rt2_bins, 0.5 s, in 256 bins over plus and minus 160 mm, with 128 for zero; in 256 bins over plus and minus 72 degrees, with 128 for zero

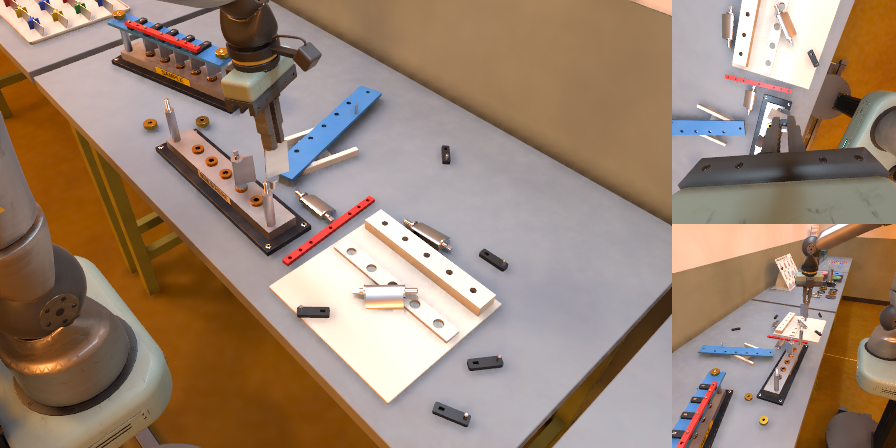R 412 14 248, 3 -11 -99, -93 -37 1, 9. Camera 24 -569 782, 46 52 -72, 75 -66 -1

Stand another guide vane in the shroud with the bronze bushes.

0 142 195 94 126 126 113 255
